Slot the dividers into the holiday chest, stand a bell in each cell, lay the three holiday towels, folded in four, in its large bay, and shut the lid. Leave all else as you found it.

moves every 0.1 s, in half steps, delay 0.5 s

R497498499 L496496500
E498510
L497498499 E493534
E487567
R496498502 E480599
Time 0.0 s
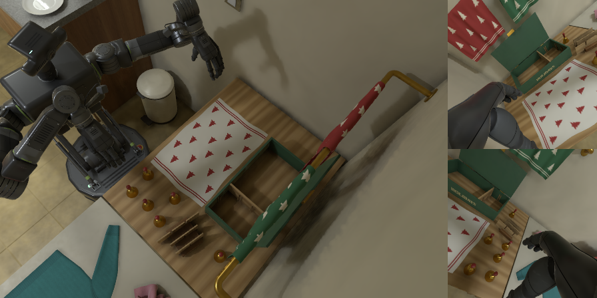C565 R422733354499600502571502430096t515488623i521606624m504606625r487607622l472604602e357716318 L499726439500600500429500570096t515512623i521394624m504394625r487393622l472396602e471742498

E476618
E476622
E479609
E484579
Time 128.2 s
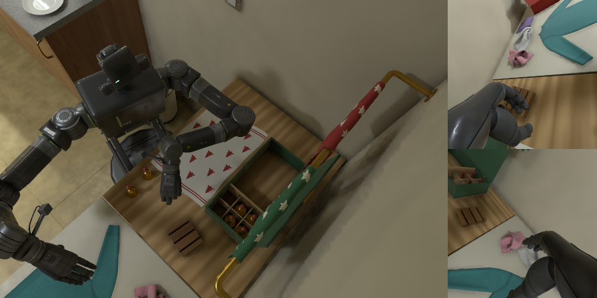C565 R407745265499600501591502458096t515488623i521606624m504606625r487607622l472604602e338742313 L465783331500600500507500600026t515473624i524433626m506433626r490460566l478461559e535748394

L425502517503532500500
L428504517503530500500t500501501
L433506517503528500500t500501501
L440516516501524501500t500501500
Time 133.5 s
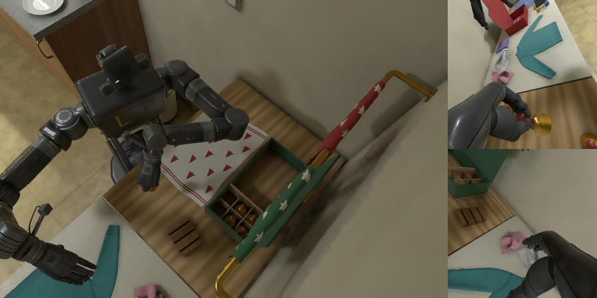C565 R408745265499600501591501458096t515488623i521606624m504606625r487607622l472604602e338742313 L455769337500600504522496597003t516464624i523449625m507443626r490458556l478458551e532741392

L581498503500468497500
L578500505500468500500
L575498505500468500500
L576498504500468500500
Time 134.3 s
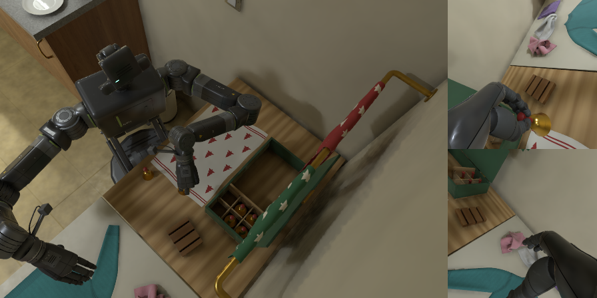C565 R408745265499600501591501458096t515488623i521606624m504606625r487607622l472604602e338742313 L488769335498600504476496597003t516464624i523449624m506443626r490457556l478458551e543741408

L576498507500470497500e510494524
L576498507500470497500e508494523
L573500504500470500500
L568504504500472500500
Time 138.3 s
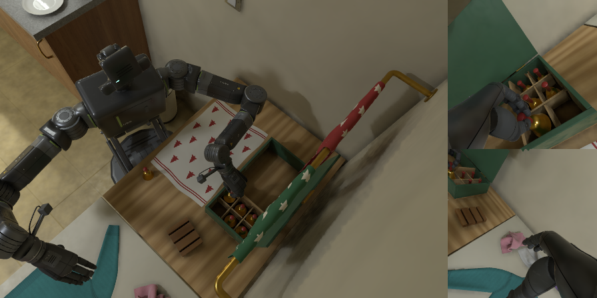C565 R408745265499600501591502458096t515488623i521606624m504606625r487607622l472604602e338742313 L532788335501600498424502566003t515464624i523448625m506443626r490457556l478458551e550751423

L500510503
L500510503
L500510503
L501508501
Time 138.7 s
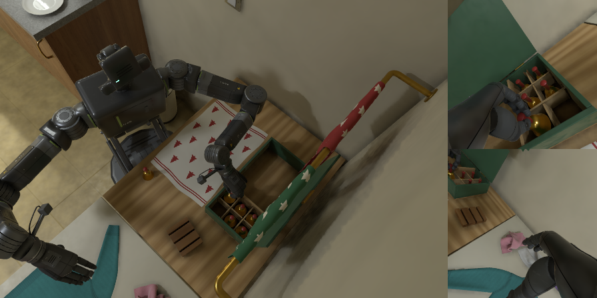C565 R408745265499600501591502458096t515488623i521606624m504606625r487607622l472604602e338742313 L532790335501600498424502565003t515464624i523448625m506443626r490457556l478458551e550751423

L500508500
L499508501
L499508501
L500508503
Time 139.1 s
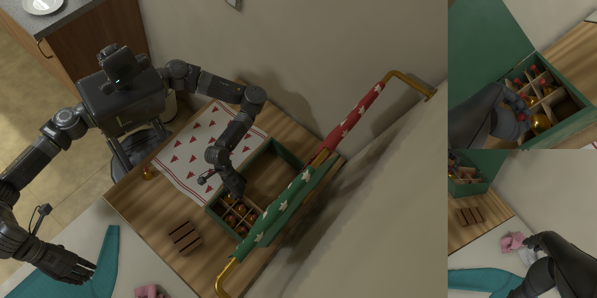C565 R408745265499600501591502458096t515488623i521606624m504606625r487607622l472604602e338742313 L532793335501600498424502566003t515464624i523448625m506443626r490457556l478458551e550753423

L500510503
L499510504
L500508503
L500504503
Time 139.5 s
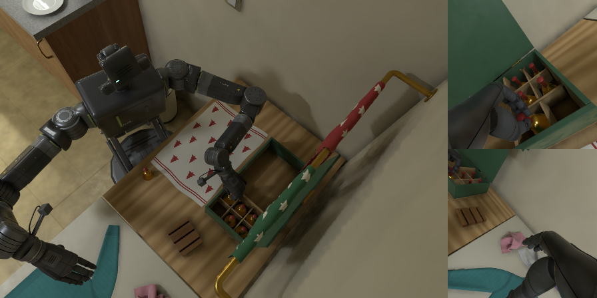C565 R408745265499600501591502458096t515488623i521606624m504606625r487607622l472604602e338742313 L532795335501600498424502565003t515464624i523448625m506443626r490457556l478458551e550754423

L499504501
L499506501
L500508503
L501496504
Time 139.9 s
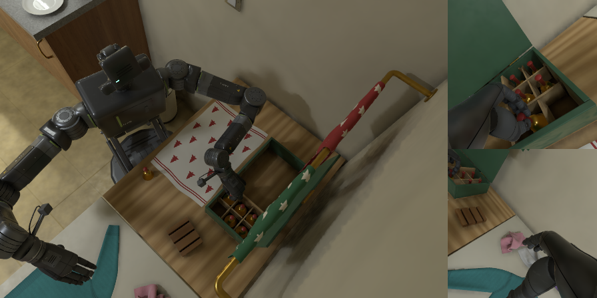C565 R408745265499600501591502458096t515488623i521606624m504606625r487607622l472604602e338742313 L532798335501600498424502566003t515464624i523448625m506443626r490457556l478458551e549755423

L503496503
hold
hold
hold
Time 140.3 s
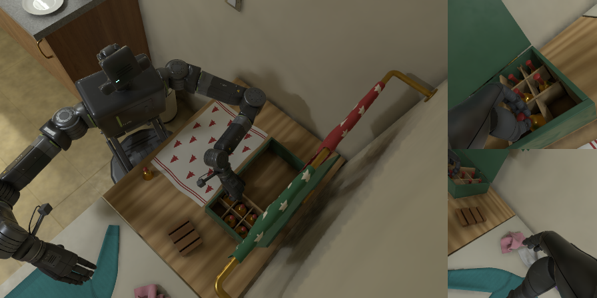C565 R407745265499600501591501458096t515488623i521606624m504606625r487607622l472604602e338742313 L532798335501600498425502566003t516464624i523448625m506444625r490457556l478458551e549755423

hold
L500498503t498492498m500507497
Lt500498499m500502499
L501500501t500501500i500499500m500499500
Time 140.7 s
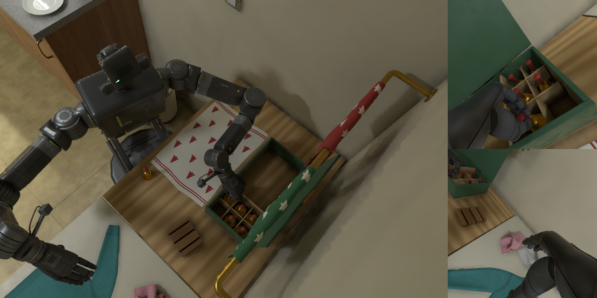C565 R408745265499600501591502458096t515488623i521606624m504606625r487607622l472604602e338742313 L532798335501600498424502565003t516464624i523448625m506444625r490457556l478458551e549755423

Lt500501500i500498500m500499500
Lt500502500i500497500m500498500
Li500497500m500498500
hold
hold
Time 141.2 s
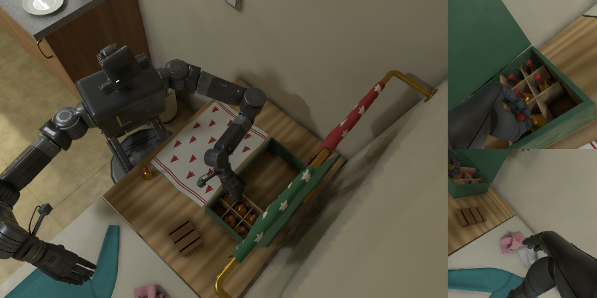C565 R408745265499600501591501458096t515488623i521606624m504606625r487607622l472604602e338742313 L532798335501600498424502565005t516465624i523448625m506443626r490457556l478458551e549755423

Lt500502500i500498500m500498500
Lt500501500i500495501r500500503l500501501
Lt499500500r500502506l501502505
Li501496500r500501504l500501504
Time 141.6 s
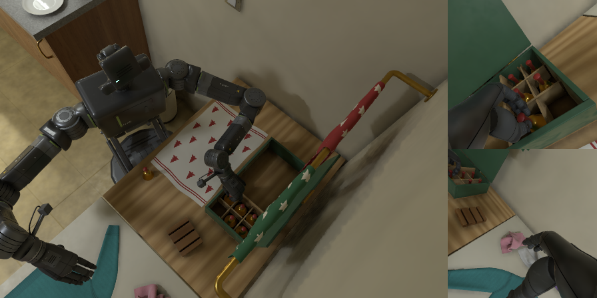C565 R408745265499600501591502458096t515488623i521606624m504606625r487607622l472604602e338742313 L532799335501600498424502566009t516467624i523445625m506441626r490457556l478458551e549755423

Lr500502506l500501503
Lr500502503l501502503
Lr500502503l501502503
Lr500500502
hold
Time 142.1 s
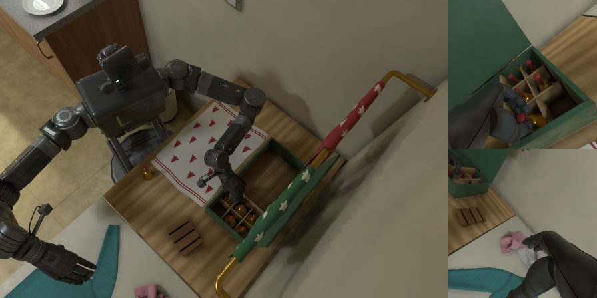C565 R408745265499600501591502458096t515488623i521606624m504606625r487607622l472604602e338742313 L532799335501600498424502566014t515468624i523440625m506439626r490458560l479460554e549755423

Ll500499501
Lr500500501
Lt500502500i500498500m500499499l500499501
L500494503m500498499l500500501
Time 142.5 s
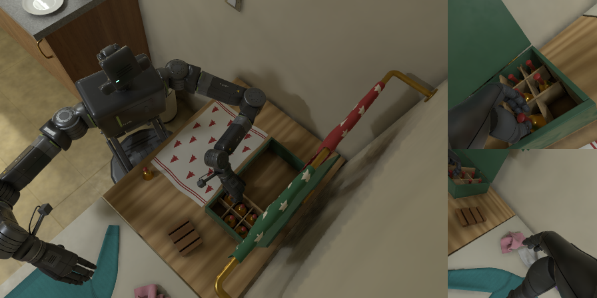C565 R408745265499600501591502458096t515488623i521606624m504606625r487607622l472604602e338742313 L532799335501600498424502565014t515468624i524439625m506438626r490460565l479462558e549755423

L499492504t500501500i500500501m500499500l500500501
L499480504t500499500
L500464503m500501500
L494448503500504500500m500501500
L487440504500508500500t500501500i500499500
L474448505500514500500t500501500
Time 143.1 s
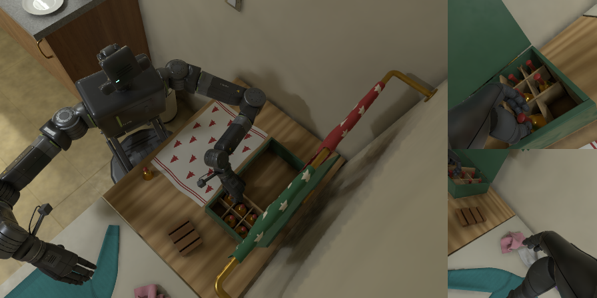C565 R408745265499600501591502458096t515488623i521606624m504606625r487607622l472604602e338742313 L532798335501600498424502565017t515469624i524437625m506437625r490460566l479461559e549755423

L463464508500520500500m500499500
L453480512500524500500
L447492515499528499500t500501500e501492504
L443496513499532499500i500499500m500499500
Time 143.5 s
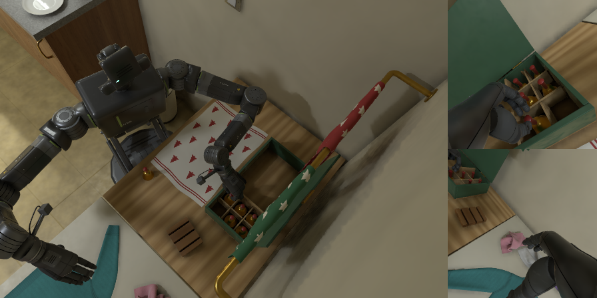C565 R408745265499600501591502458096t515488623i521606624m504606625r487607622l472604602e338742313 L531789335501600498426502567015t515468624i524438626m506438625r490460566l479461560e550751423

L442496512500532500500
L442494509500532500500t500501500m500499500
L443498510500532500500
L446498510499532501500t500501500i500499500m500499500
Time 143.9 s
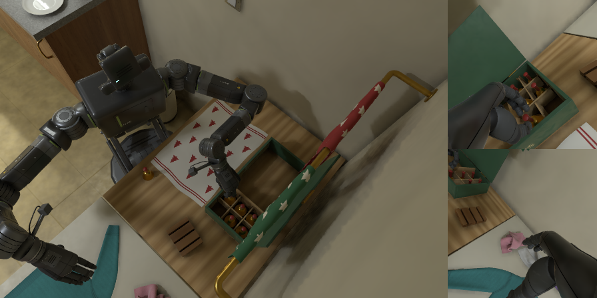C565 R407745265499600501591502458096t515488623i521606624m504606625r487607622l472604602e338742313 L522784337501600498438503579017t515469624i524437626m506437625r490460566l479461560e550749423

L445498512499532501500
L445496512500532500500t500501500i500498500m500498500
L445496512500532500500i500499500m500499500
L443496510500532500500t500502500i500498500m500498500
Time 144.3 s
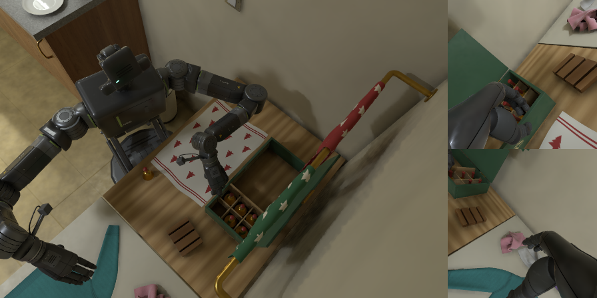C565 R407745265499600501591501458096t515488623i521606624m504606625r487607622l472604602e338742313 L509783339502600497458503591019t515470624i524436626m506436625r490460566l479461560e550749423

L443498510500532500500t501501500i500500499m500499500
L443498510499532501500t501502500i500499500m500499500e495496486
L445498512499532501500
L446496513500530500500t500501500i500498500m500499500
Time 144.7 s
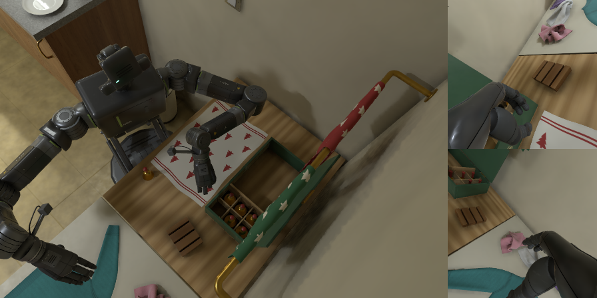C565 R407745265499600501591502458096t515488623i521606624m504606625r487607622l472604602e338742313 L497783341501600497481503598022t514471624i524435626m506435625r490460566l479461560e549750421

L443498516500532500500
L447498518500532500500m500499500
L453500520501532501500t500501500m500499500
L454500522500532503500
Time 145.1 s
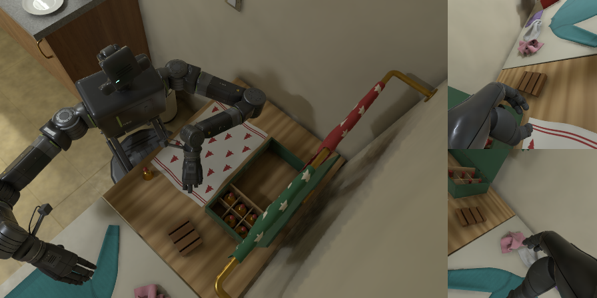C565 R407745265499600501591501458096t515488623i521606624m504606625r487607622l472604602e338742313 L485783342500600496504504600025t515473624i524434626m506434625r490460566l479461560e548749418

L453500523499532501500i500499500
L453500523500532500500
L453500523500532500500
L453500523500532500500
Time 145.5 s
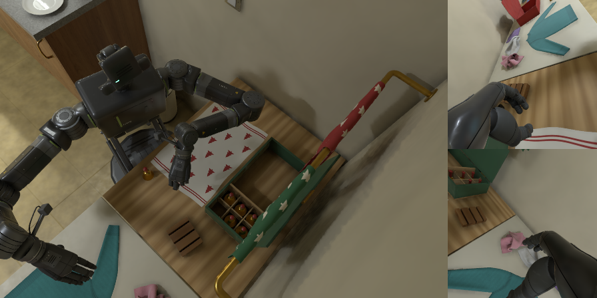C565 R407745265499600501591502458096t515488623i521606624m504606625r487607622l472604602e338742313 L474783346500600497527503596026t515474624i524432625m506432625r490460566l479461560e547750414

L453498523500532500500t500501500m500499500
L454498522501530501500
L452498522501532501500
L452498522500532500500e486498471
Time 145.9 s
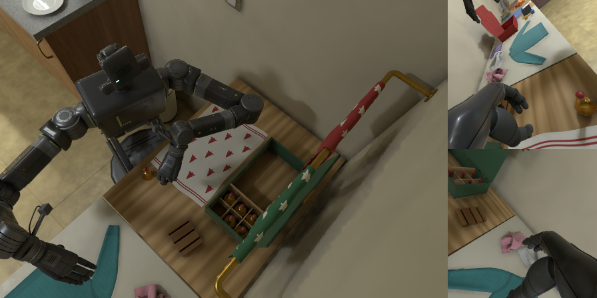C565 R407745265499600501591502458096t515488623i521606624m504606625r487607622l472604602e338742313 L464783350499600497548503588027t515474624i524432625m506432625r490460566l479461560e545751411

L449498522499532501500t500501500i500499500e482496470
L452502522499530501500
L454508522501530501500
L464522518501524501500
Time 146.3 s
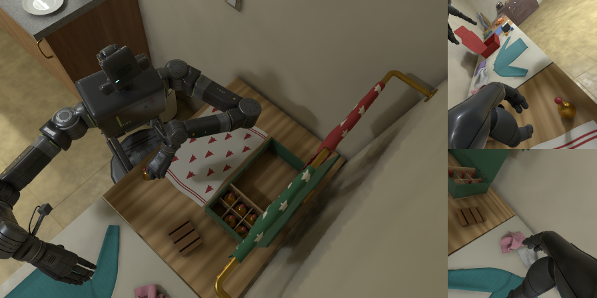C565 R407745265499600501591502458096t515488623i521606624m504606625r487607622l472604602e338742313 L453784355498600498567503574029t515475624i524432625m506431625r490460566l479461560e542752406

L474538514500518500500
L486554511500512500500
L493562507
L499556504
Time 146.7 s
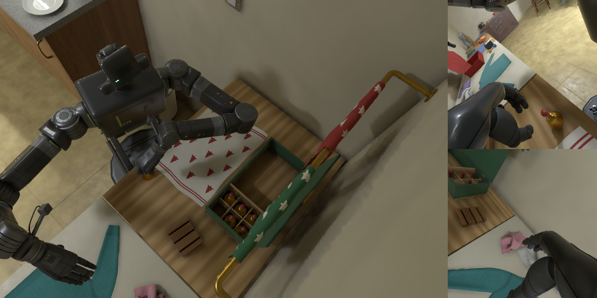C565 R407745265499600501591501458096t515488623i521606624m504606625r487607622l472604602e338742313 L443784360497600498582503557030t515476624i524431625m506431625r490460566l479461560e538752400

L503540503
L503522503
hold
L500500503
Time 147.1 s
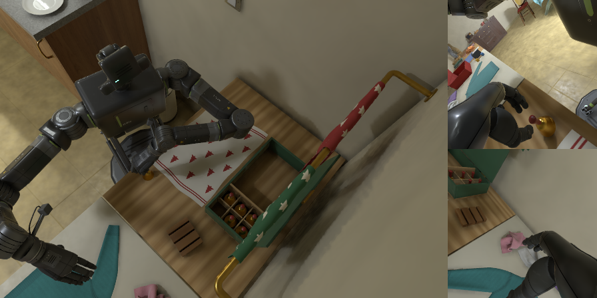C565 R407745265499600501591502458096t515488623i521606624m504606625r487607622l472604602e338742313 L439795361497600499587503549030t515476624i524431625m506431625r490460566l479461560e536760398

hold
hold
L497498500t500496500i500504500m500504500
L494498500t500497500i499502500m500502500
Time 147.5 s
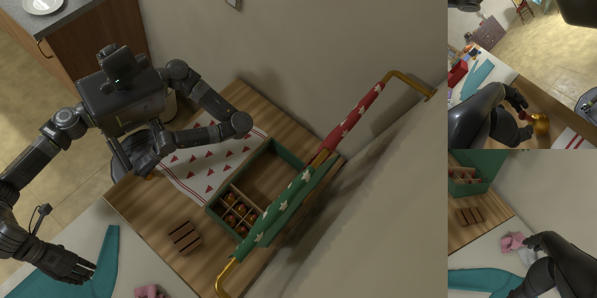C565 R408745265499600501591501458096t515488623i521606624m504606625r487607622l472604602e338742313 L439801362497600499587503549030t515476624i524431625m506431625r490460566l479461560e536764400

Lt501492499i499504500m500504499r500500498l500500498
Lt500497500i500504500m500504500r499500500l501500500
Lt500497500i500505500m500505500
Lt499498500i500505500m500504500r500500501l500500501
Lt500497500i500505500m500505500
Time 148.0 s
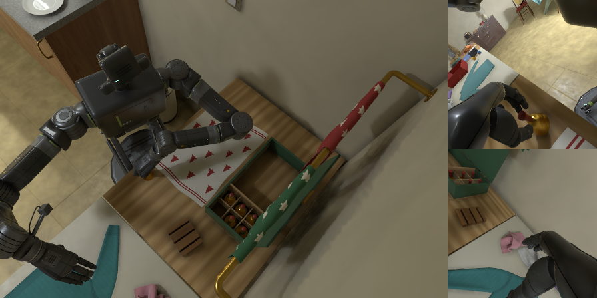C565 R407745265499600501591502458096t515488623i521606624m504606625r487607622l472604602e338742313 L439801361497600499587503549025t515473624i524433625m506433625r490460566l479461560e536764399

Lt500497500i500505500m500505500
Lt500497500i500505500m500505500
Lt500497500i500505500m500505500
Lt500501500i500505500m500505500
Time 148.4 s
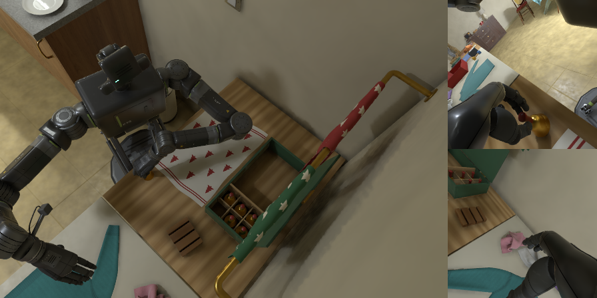C565 R407745265499600501591502458096t515488623i521606624m504606625r487607622l472604602e338742313 L439801361497600499587503549016t515469624i523438625m506438625r490460566l479461559e536764399

Li500506500m500500499
L500498503t500496499i500502499m500502499
Lt501489497i499502498m500503498r500500498l501499498
Lt501488497r500500497
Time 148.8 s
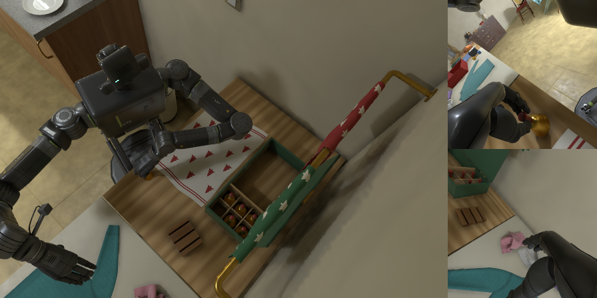C565 R407745265499600501591502458096t515488623i521606624m504606625r487607622l472604602e338742313 L439801361497600499587503549008t515467624i524444626m506443626r490460566l478461559e536764399

Li499502499m499504498l501500497
Lt500492498i499504499m499505498r500500497l501500498
Lr500500497l500500498
Lr500500497l500500498
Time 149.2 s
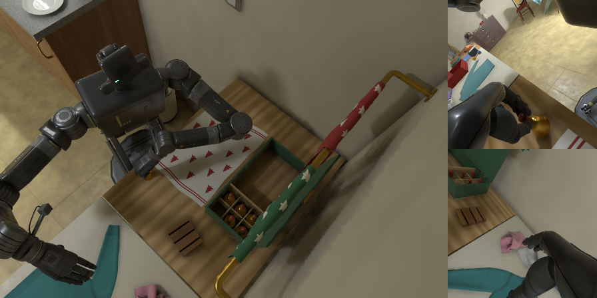C565 R407745265499600501591502458096t515488623i521606624m504606625r487607622l472604602e338742313 L438801361497600499587503549006t515467624i524446625m506445625r490460566l479461559e536764399

L500486503
L500464503r500500497l500499498
L501438501
L500416500r500499497l500499498
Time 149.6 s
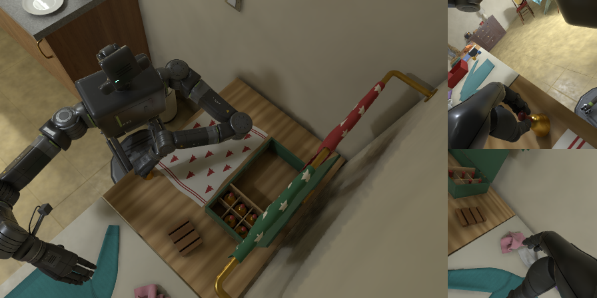C565 R407745265499600501591501458096t515488623i521606624m504606625r487607622l472604602e338742313 L438801361497600499587503549005t515465624i524446625m506445625r490460562l479460556e536764399

L501406501t500491497i499504498m500506497l500499498
L503406503t501489497i499505498e499434490
L508418500500496500500m500507497r499499499
L514434495500488500500t501488496i499505498l500499499
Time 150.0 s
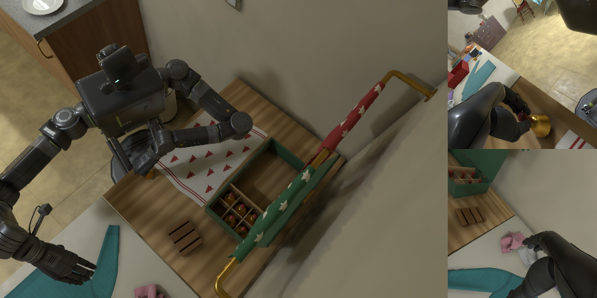C565 R408745265499600501591502458096t515488623i521606624m504606625r487607622l472604602e338742313 L438795361497600499587503549005t515465624i524446625m506445625r490460559l479460554e536760398

L524454490500482500500r500499499
L531472484500476500500t500489496r500498499
L539486479500470500500
L541494479499468501500
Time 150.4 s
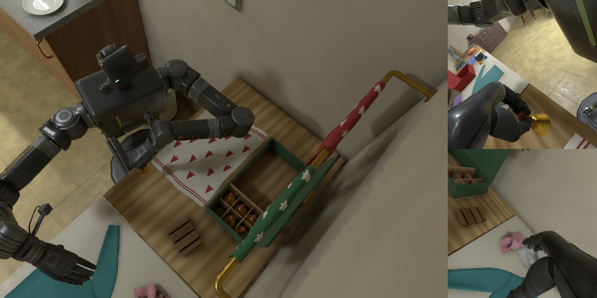C565 R407745265499600501591501458096t515488623i521606624m504606625r487607622l472604602e338742313 L439776361497600498586503550004t515465624i524446625m506445625r490459557l478459552e536747396

L544496482499468501500
L544498482500468500500
L544498479499466499500
L544498477499466499500
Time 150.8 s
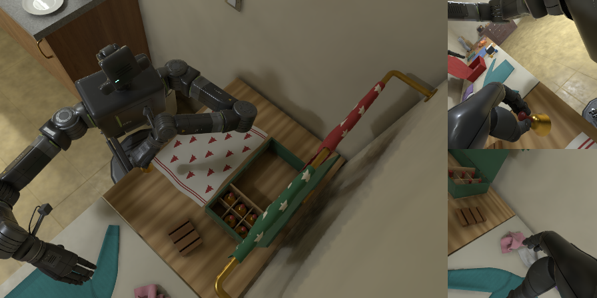C565 R408745265499600501591502458096t515488623i521606624m504606625r487607622l472604602e338742313 L445769357497600498577503564004t516465624i524446625m506445625r490457556l478458551e538742399

L543496478499468499500
L543496478500468500500
L543498478500468500500
L543498478500468500500
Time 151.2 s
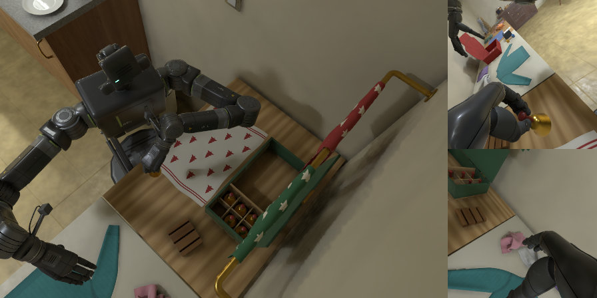C565 R408745265499600501591501458096t515488623i521606624m504606625r487607622l472604602e338742313 L455769352498600497559504580004t516465624i524446625m506445625r490457556l478458551e541741405

L544498479499468499500
L546496478499466499500e503486509
L546496478500466500500m499508496
L547496480500468500500
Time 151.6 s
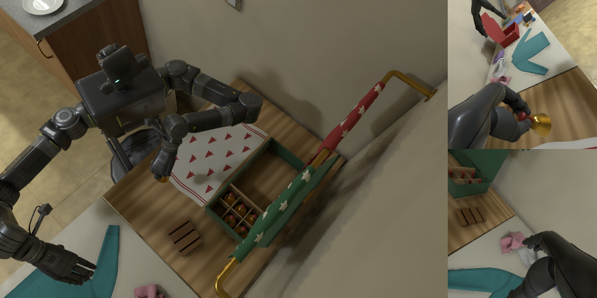C565 R407745265499600501591501458096t515488623i521606624m504606625r487607622l472604602e338742313 L464769347498600497539504592004t516465624i524446625m506445625r490457556l478458551e543740408

L548498481500468500500
L551496484499468499500
L553496485499468499500
L554496484500466500500
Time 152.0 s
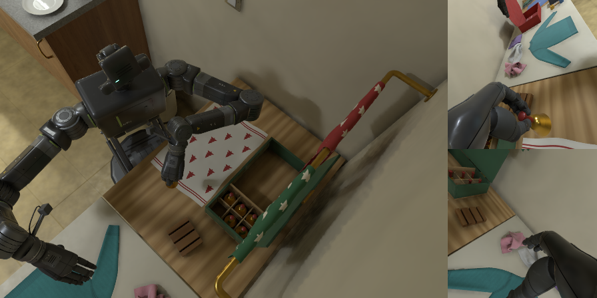C565 R407745265499600501591501458096t515488623i521606624m504606625r487607622l472604602e338742313 L473769341499600496516504599004t516465624i524446625m506445625r490457556l478458551e544738409

L553498482500468500500
L553500480500468500500
L553500480500468500500
L551498481500468500500
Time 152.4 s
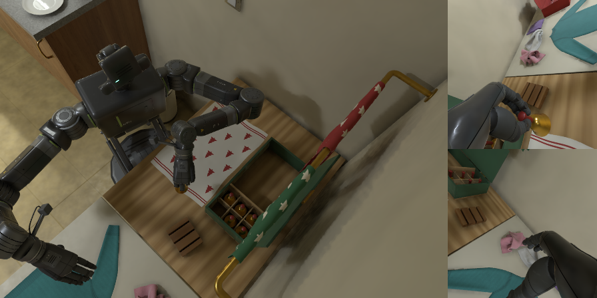C565 R407745265499600501591502458096t515488623i521606624m504606625r487607622l472604602e338742313 L484769337500600496492504600004t516464624i524446625m505446625r490457556l478458551e545738411

L551498484499468499500t499490497e496488496
L553498482499466499500
L551498481500466500500
L551500481500468500500
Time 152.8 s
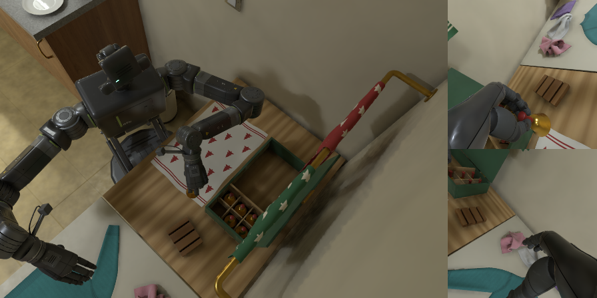C565 R408745265499600501591501458096t515488623i521606624m504606625r487607622l472604602e338742313 L495769332500600497469503595004t516464624i524446625m505446625r490457556l478458551e545738411

L551502481500468500500
L553502482500468500500
L547506485500472500500
L540512489499476499500
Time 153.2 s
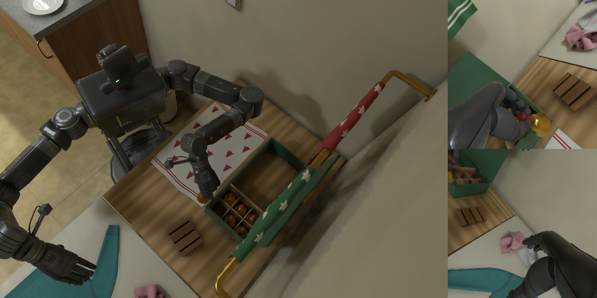C565 R407745265499600501591501458096t515488623i521606624m504606625r487607622l472604602e338742313 L506769328501600497447503585004t515465624i524446625m505446625r490457556l478458551e544736410

L527520493499484499500
L514524497500492500500
L504520499
L499510501
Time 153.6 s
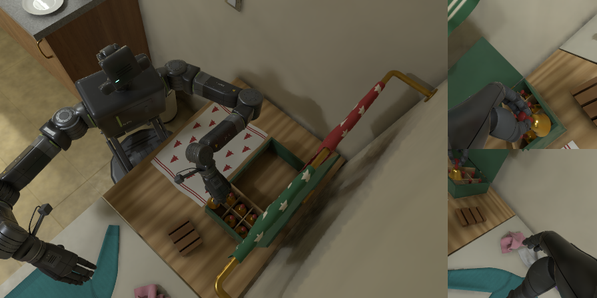C565 R408745265499600501591502458096t515488623i521606624m504606625r487607622l472604602e338742313 L517770323501600498430503571004t515465624i524446625m505446625r490457556l478458551e543737408

L500502503
hold
hold
hold
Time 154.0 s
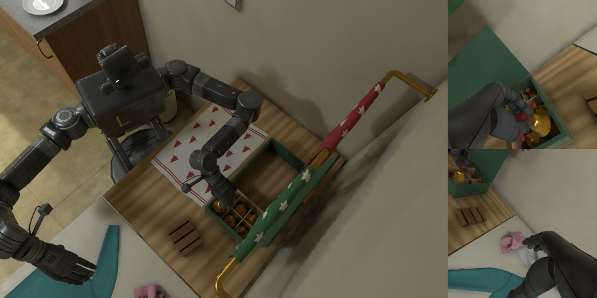C565 R408745265499600501591502458096t515488623i521606624m504606625r487607622l472604602e338742313 L521775322502600498424503565004t515465624i524446625m505446625r490457556l478458551e543739407

L501498504
L503498506
L503502506
L501506504
L503510503
L501510501t498489497m500507496
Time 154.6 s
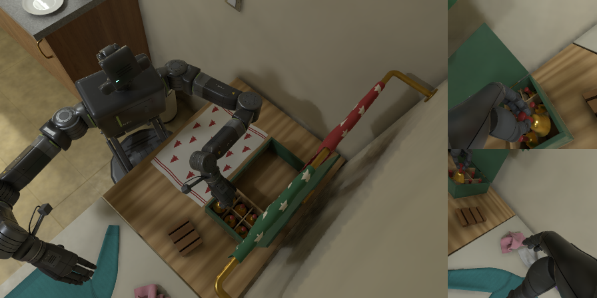C565 R407745265499600501591501458096t515488623i521606624m504606625r487607622l472604602e338742313 L521776322502600498425503566004t515465624i524446625m505446625r490457556l478458551e543740407

L500510503
L500510503
L500510503
L501510501e500496500
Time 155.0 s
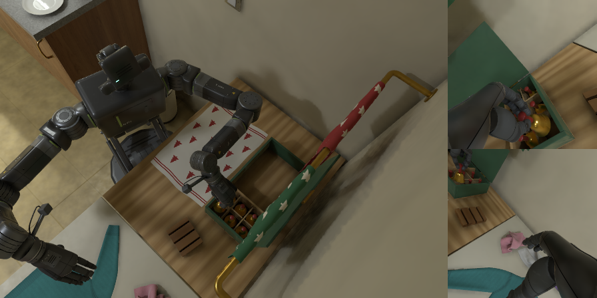C565 R407745265499600501591502458096t515488623i521606624m504606625r487607622l472604602e338742313 L521777322502600498425503566004t515465624i524446625m505446625r490457556l478458551e543741407

L501508501e500496500
L501506501e500504500
L500508503
L500510503
